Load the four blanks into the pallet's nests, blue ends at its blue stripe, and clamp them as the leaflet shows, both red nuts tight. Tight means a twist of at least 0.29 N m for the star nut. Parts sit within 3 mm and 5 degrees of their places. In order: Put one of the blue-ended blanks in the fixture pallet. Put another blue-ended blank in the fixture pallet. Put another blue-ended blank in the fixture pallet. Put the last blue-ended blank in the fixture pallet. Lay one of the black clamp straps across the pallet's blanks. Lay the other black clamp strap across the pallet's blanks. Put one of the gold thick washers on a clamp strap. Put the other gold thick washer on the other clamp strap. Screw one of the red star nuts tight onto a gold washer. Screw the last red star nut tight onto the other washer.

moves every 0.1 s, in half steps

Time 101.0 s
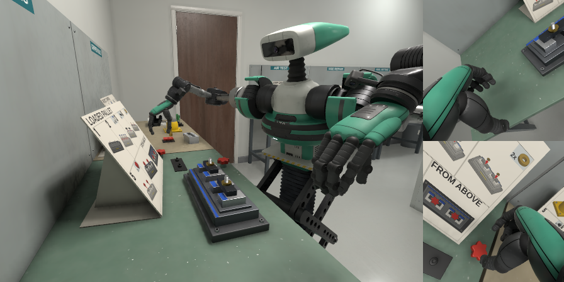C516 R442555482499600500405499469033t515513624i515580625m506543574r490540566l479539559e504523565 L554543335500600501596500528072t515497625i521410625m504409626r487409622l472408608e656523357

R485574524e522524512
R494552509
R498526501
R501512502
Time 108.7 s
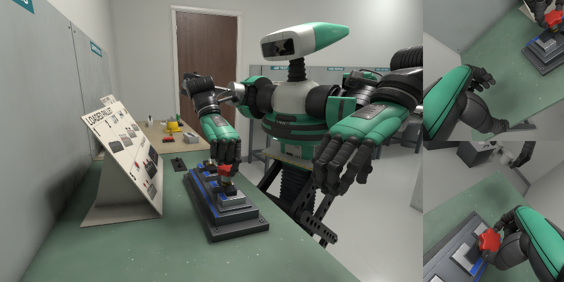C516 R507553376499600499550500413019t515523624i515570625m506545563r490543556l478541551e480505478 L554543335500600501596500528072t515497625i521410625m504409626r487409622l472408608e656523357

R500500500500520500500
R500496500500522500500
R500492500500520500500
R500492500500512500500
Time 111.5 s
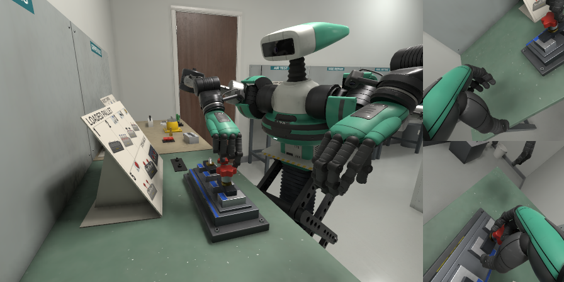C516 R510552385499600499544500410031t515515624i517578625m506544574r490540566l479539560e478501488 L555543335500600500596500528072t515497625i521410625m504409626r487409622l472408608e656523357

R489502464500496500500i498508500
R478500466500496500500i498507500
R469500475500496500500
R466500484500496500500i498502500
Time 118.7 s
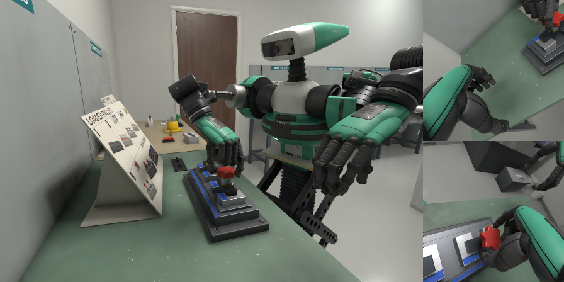C516 R506553377499600500586501449031t515519624i515587626m506544574r490540566l479539560e483512469 L554543335500600501596500528072t515497625i521410625m504409626r487409622l472408608e656523357

R512500492t500499500i500498500
R507500496t501508499i501488500m500500498r500500499l500500499
Rt502520495i502476497m500500497r500500497l501500497
Rt503532490i503468493m500500497
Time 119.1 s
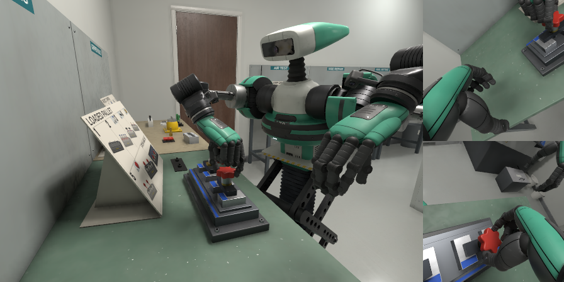C516 R507554376499600500586501449021t515523623i516574625m506544572r490540564l479539558e484512468 L554543335500600501596500528072t515497625i521410625m504409626r487409622l472408608e656523357

Rt503530490m500500497r500500497
R504498499t504533489i503472491m500500497r500500497l501500497
Rm500500497
Rm500500497r500500497
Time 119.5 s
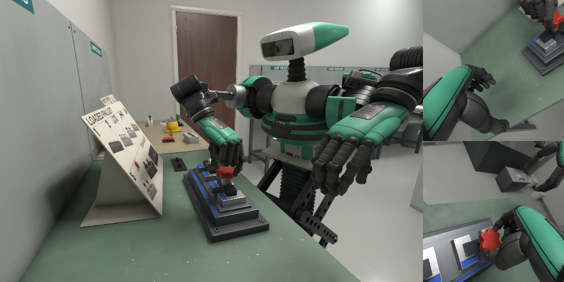C516 R507554376498600500586501449017t514526624i516572625m506544568r490540561l479539555e484512468 L554543335500600501596500528072t515497625i521410625m504409626r487409622l472408608e656523357

Rm500500497r500500497l500500498
hold
Rm500500497r500501498l500501498
hold
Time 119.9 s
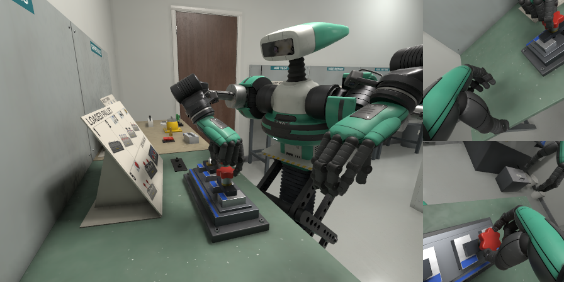C516 R507554376498600500586502449017t514526624i516572625m506544565r491540558l479540553e484512468 L554543335500600501596500528072t515497625i521410625m504409626r487409622l472408608e656523357

R504498499499518498500e491488520
R504498499499546498500m500501498r499501499l500501499
R504498499500572500500
R504500499500588500500
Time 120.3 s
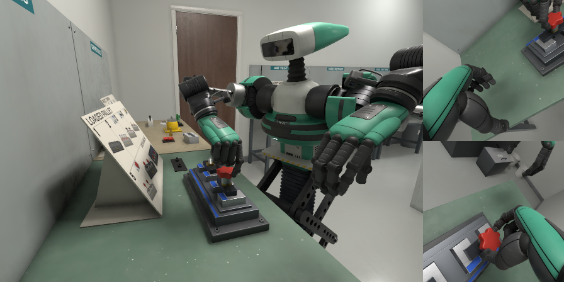C516 R507554376498600501562502421018t514526624i517572625m506545563r490541557l479541552e481508474 L554543335500600501596500528072t515497625i521410625m504409626r487409622l472408608e656523357

R504500499497594499500t505532488r500501499l500501499e496430548
R503500501497592499500
R503500501499590498500
R502498499499590498500t507532488r500502499e542410494
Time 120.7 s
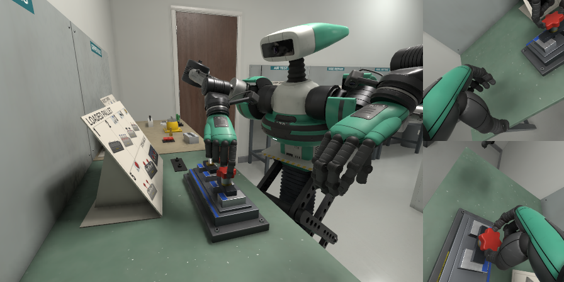C516 R508554376500600501502501400017t512526623i517572625m506545563r490542556l478542551e483493480 L555543335500600501596500528072t515497625i521410625m504409626r487409622l472408608e656524357

R502498499497586499500t508535487i502470490
R502498499498576501500
R499498498500566500500t511535487
R496498498501562502500e542466466
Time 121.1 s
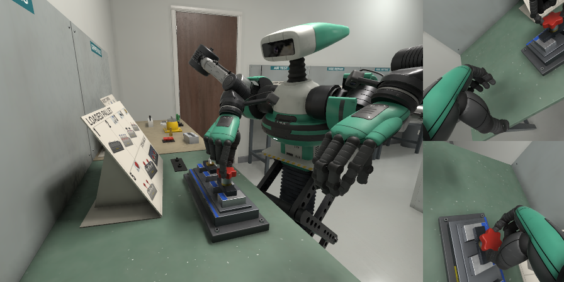C516 R508554376501600500453500412017t510527624i515573625m506545563r490543556l478542551e491481476 L555543335500600501596500528072t515497625i521410625m504409626r487409622l472408608e656524357

R497498499501554502500t512533488i504471491
R496498501499540503500i504472492
R497498502498528501500t512531489i504474492
R498500501500496500500t514530490
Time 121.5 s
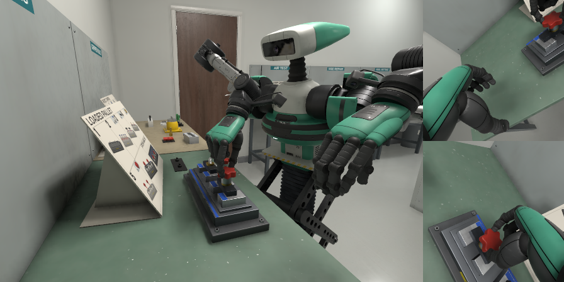C516 R509553376500600499433500425015t510528623i518572625m506545563r490543556l478542551e497478471 L555543335500600501596500528072t515497625i521410625m504409626r487409622l472408608e656523357

Ri501474492
hold
R500500500500502500500
hold
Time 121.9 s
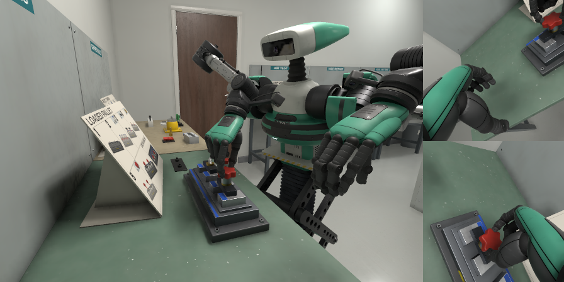C516 R508553376501600500439500421015t511528624i516572625m506545563r490543556l478542551e496478472 L555543335500600501596500528072t515497625i521410625m504409626r487409622l472408608e656523357

Rt511525492i501479494
Rt505510498i500492499
R500500500t500499500i500501500
Ri500501500
Rt501498500i500502500
Rt502497500i500502500
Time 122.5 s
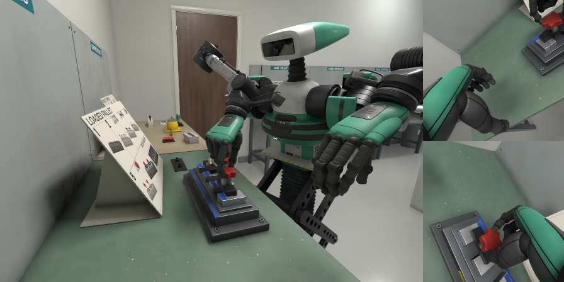C516 R509553376501600500438500422018t509527624i517575625m506545563r490543556l478542551e496478472 L554543335500600501596500528072t515497625i521410625m504409626r487409622l472408608e656523357

Rt503493500i500505500m500500501r500499501l500500501
Rt505489500i499506500m500499505r500498504l500498504
Rt506490500i499506500m500499506r500499503l500499503
Rt504495500i499502500m500500506r500498506l501498505
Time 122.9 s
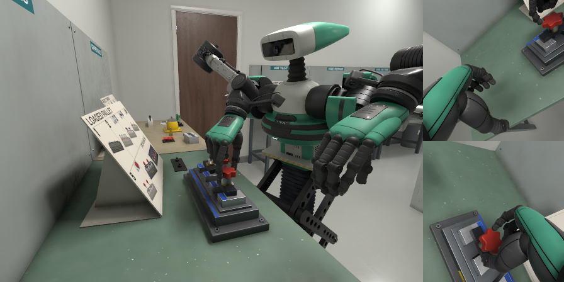C516 R508554376501600500438500422032t515516624i516581625m506544568r490542559l478540554e496478472 L554543335500600501596500528072t515497625i521410625m504409626r487409622l472408608e656523357

R501496502t501496500i499502500m500500506r500499504l500500503
R501472504m500500505r500500504l500500503
R500446512500498500500i500499500r500500502l500500502e503480522
R502444544500478500500m500500502r500500502e484478560
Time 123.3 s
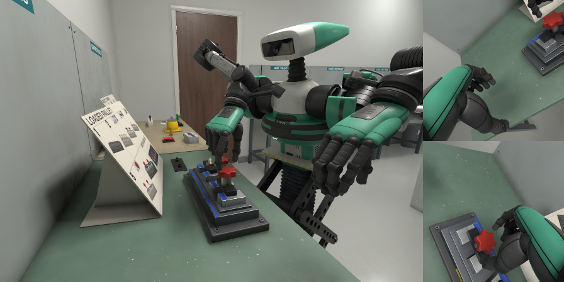C516 R509547377500600500439500421035t515513624i515582625m506544573r490541564l478540558e496476474 L554543335500600501596500528072t515497625i521410625m504409626r487409622l472408608e656523357

R506460582500456500500r500500502e461490602
R504478605500438500500i500499500r500500502l501500501e446514626
R503490608500428500500e445538629
R504502605502424499500r500499501e449558624
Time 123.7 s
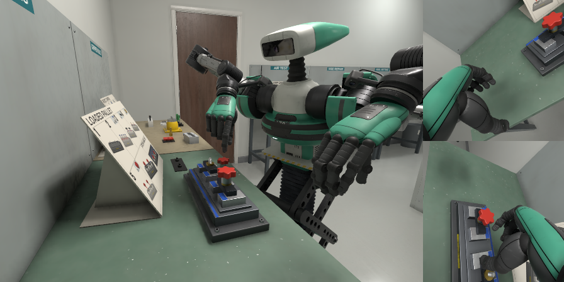C516 R509543398499600500479500402034t515513624i515580625m506544574r490541566l479540559e487478498 L554543335500600501596500528072t515497625i521410625m504409626r487409622l472408608e656523357

R505508599502422499500l500499501e459570613
R505512595502420499500e469576599
R505514592502420499500
R505518592502420499500
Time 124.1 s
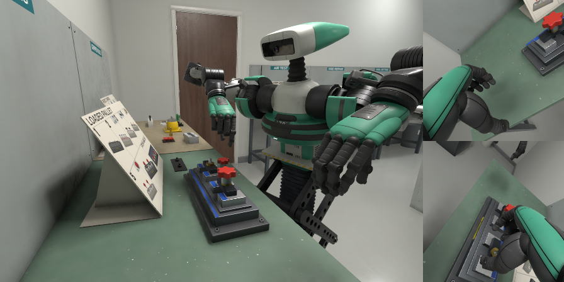C516 R510545418499600500534501406034t515513624i515580625m506544574r490540566l479539560e480493519 L554543335500600501596500528072t515497625i521410625m504409626r487409622l472408608e656523357

R505522592501420497500
R503526593501420497500e501554557
R503528593502422499500
R506536597502424499500
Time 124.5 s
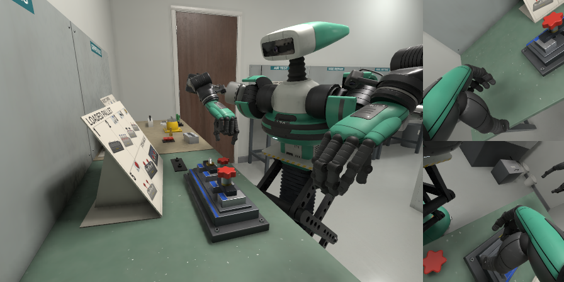C516 R511551437498600499579501438034t515513624i515580625m506544574r490540566l479539560e480504531 L554543335500600501596500528072t515497625i521410625m504409626r487409622l472408608e656523357

R506546597502426499500
R503556589502440499500
R503560574502456499500
R504556550502476499500
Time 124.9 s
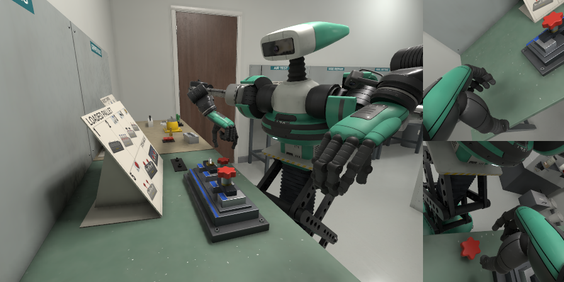C516 R512562454499600499596501472034t515513624i515580625m506544574r490540566l479539560e482512539 L554543335500600501596500528072t515497625i521410625m504409626r487409622l472408608e656523357

R500546526
R499528510503498501500
hold
hold
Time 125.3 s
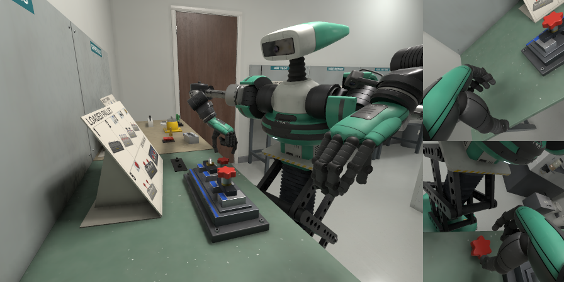C516 R511567456499600500597501474034t515513624i515580625m506544574r490540566l479539560e483514541 L554543335500600501596500528072t515497625i521410625m504409626r487409622l472408608e656523357

hold
R496504501500498500500e499494498
R491510501
R493520500500498500500
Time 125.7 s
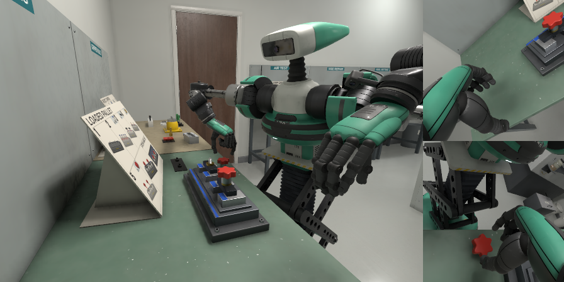C516 R510568456499600500597501475034t515513624i515580625m506544574r490540566l479539560e483514541 L554543335500600501596500528072t515497625i521410625m504409626r487409622l472408608e656523357

R497530499
R500536500
R501534502
R500526500
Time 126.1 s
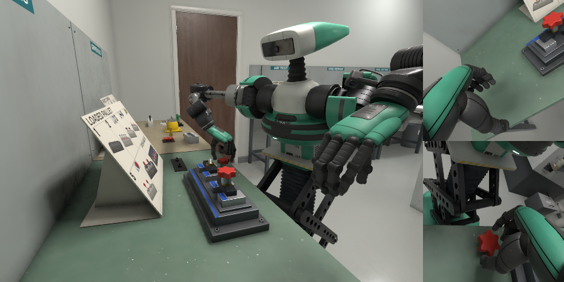C516 R510575456499600500597501475034t515513624i515580625m506544574r490540566l479539560e482516540 L554543335500600501596500528072t515497625i521410625m504409626r487409622l472408608e656523357

R500516500t500503500i500497500
Rt500509500i500492500
Rt500512500i500488500
R500500500t500511500i500490500
